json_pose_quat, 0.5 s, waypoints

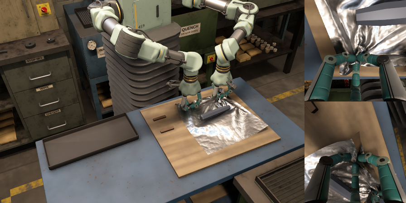R 468 -32 24, 0 0 -100, -33 94 0, 17, tips 0 -19 144, 13 8 142, -13 8 142. L 498 123 25, 0 0 -100, 33 -94 0, 2, tips 0 12 141, 7 -3 138, -7 -2 138. Camera 1254 -710 921, -65 40 -64, 55 83 -4
{"right": {"position": [0.468, -0.032, 0.024], "rotation": [0.002, 0.166, -0.986, 0.001], "gripper": 0.017, "thumb": [0.000, -0.019, 0.144], "index": [0.013, 0.008, 0.142], "middle": [-0.013, 0.008, 0.142]}, "left": {"position": [0.498, 0.123, 0.025], "rotation": [0.002, 0.986, 0.166, -0.001], "gripper": 0.002, "thumb": [0.000, 0.012, 0.141], "index": [0.007, -0.003, 0.138], "middle": [-0.007, -0.002, 0.138]}}

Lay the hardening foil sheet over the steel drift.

{"right": {"position": [0.472, -0.032, 0.023], "gripper": 0.048, "thumb": [0.000, -0.049, 0.147], "index": [0.020, 0.012, 0.146], "middle": [-0.020, 0.012, 0.146]}, "left": {"position": [0.502, 0.124, 0.026], "rotation": [0.001, 0.986, 0.165, -0.001], "gripper": 0.051, "thumb": [0.000, 0.055, 0.146], "index": [0.020, -0.011, 0.147], "middle": [-0.020, -0.011, 0.147]}}
